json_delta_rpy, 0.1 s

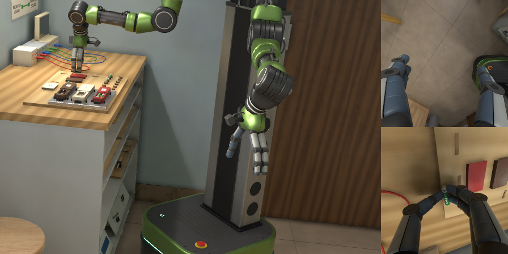R 387 -488 826, 16 19 -97, 62 74 25, 5, tips 0 -9 145, 12 12 147, -12 14 147. L 440 591 846, 10 7 -99, -16 -98 -9, 126, tips 0 75 145, 12 -74 147, -12 -74 147. Base. Camera 1445 1580 1413, -60 -73 -33, -79 60 10

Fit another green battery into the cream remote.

{"right": {"position": {"x": 5.9, "y": 10.2, "z": 9.7}, "rotation": {"roll": -2.7, "pitch": -0.8, "yaw": 2.0}, "grip": 0.00}}
